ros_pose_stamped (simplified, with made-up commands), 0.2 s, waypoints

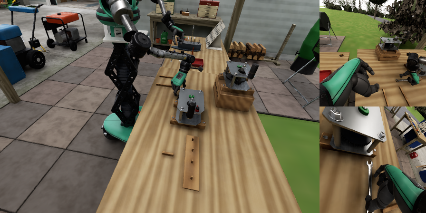R 392 -350 867, 14 16 -98, -68 -70 -21, 39, tips 15 9 115, 15 84 116, 6 44 74, -10 41 66, -21 39 59. L 390 -28 1087, -7 -69 -72, -99 11 0, 17, tips 15 -25 124, 15 -69 125, 7 -43 75, -10 -40 66, -21 -40 59. Base. Camera 206 -1237 1447, 5 78 -62, 100 -2 5
right_pose: {position: {x: 0.3921, y: -0.3505, z: 0.8666}, orientation: {x: -0.922, y: 0.372, z: -0.038, w: 0.100}}
right_gripper: {position: 0.0394}
right_thumb: {thumb_x: 0.0151, thumb_y: 0.0094, thumb_z: 0.1153}
right_index: {index_x: 0.0149, index_y: 0.0838, index_z: 0.1160}
right_middle: {middle_x: 0.0064, middle_y: 0.0439, middle_z: 0.0738}
right_ring: {ring_x: -0.0097, ring_y: 0.0406, ring_z: 0.0655}
right_little: {little_x: -0.0212, little_y: 0.0394, little_z: 0.0593}
left_pose: {position: {x: 0.3904, y: -0.0284, z: 1.0869}, orientation: {x: 0.619, y: -0.690, z: 0.251, w: 0.278}}
left_gripper: {position: 0.0167}
left_thumb: {thumb_x: 0.0149, thumb_y: -0.0247, thumb_z: 0.1245}
left_index: {index_x: 0.0150, index_y: -0.0692, index_z: 0.1254}
left_middle: {middle_x: 0.0067, middle_y: -0.0434, middle_z: 0.0746}
left_ring: {ring_x: -0.0096, ring_y: -0.0402, ring_z: 0.0661}
left_little: {little_x: -0.0209, little_y: -0.0395, little_z: 0.0592}
base: {forward: 0.0000, left: 0.0000, turn_left: 0.000}

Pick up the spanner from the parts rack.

right_pose: {position: {x: 0.3922, y: -0.3506, z: 0.8648}, orientation: {x: -0.922, y: 0.372, z: -0.038, w: 0.100}}
right_gripper: {position: 0.0396}
right_thumb: {thumb_x: 0.0149, thumb_y: 0.0092, thumb_z: 0.1150}
right_index: {index_x: 0.0151, index_y: 0.0835, index_z: 0.1159}
right_middle: {middle_x: 0.0063, middle_y: 0.0440, middle_z: 0.0732}
right_ring: {ring_x: -0.0097, ring_y: 0.0407, ring_z: 0.0648}
right_little: {little_x: -0.0211, little_y: 0.0395, little_z: 0.0593}
left_pose: {position: {x: 0.3906, y: -0.0286, z: 1.0870}, orientation: {x: 0.619, y: -0.690, z: 0.251, w: 0.278}}
left_gripper: {position: 0.0162}
left_thumb: {thumb_x: 0.0151, thumb_y: -0.0246, thumb_z: 0.1245}
left_index: {index_x: 0.0147, index_y: -0.0688, index_z: 0.1253}
left_ring: {ring_x: -0.0096, ring_y: -0.0402, ring_z: 0.0662}
left_little: {little_x: -0.0208, little_y: -0.0395, little_z: 0.0592}
